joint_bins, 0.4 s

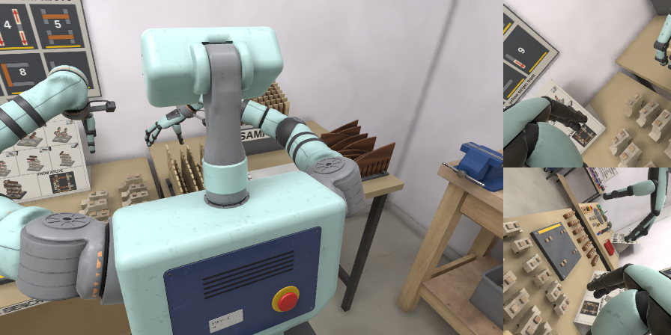R joints 85 36 -49 74 118 -76 -23, 591 6 200, 23 14 -96, -1 99 14, 81, tips 13 -10 103, 18 89 104, 3 90 105. L joints 82 65 -43 110 105 -114 94, 536 203 262, 0 0 -100, -100 0 0, 81, tips 13 10 103, 18 -89 104, 3 -89 105. Torso joints 230. Base. Camera -317 132 658, 77 -36 -52, -40 -92 4

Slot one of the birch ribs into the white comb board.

139 121 131 112 158 76 163 255 128 128 128 128 128 128 128 128 128 129 128 128 128 129 128 128 255 128 128 128 128 128 128 128 128 128 127 128 128 128
